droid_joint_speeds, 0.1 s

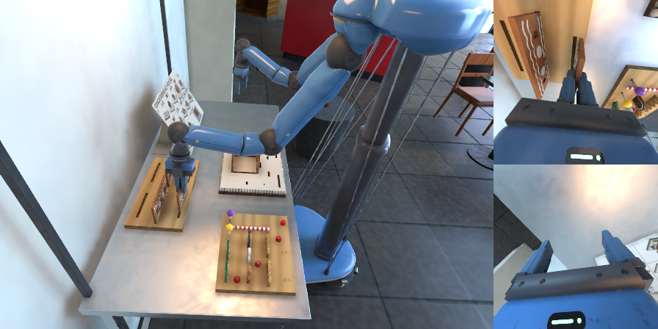R joints 4 28 87 0 -115 -4, 584 -255 184, 0 0 -100, 0 100 0, 94. L joints 29 24 81 -10 -103 74, 503 495 119, -6 16 -98, -96 -28 1, 11. Torso joints 786. Base. Camera 58 1104 872, 24 -72 -65, -93 -37 7

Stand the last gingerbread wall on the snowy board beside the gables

[0.00, 0.00, 0.00, 0.00, 0.00, 0.00, 0.00, -0.09, -0.25, 0.50, 0.03, -0.25, -0.58, 1.00, 0.000, 0.000, 0.000, 0.00]
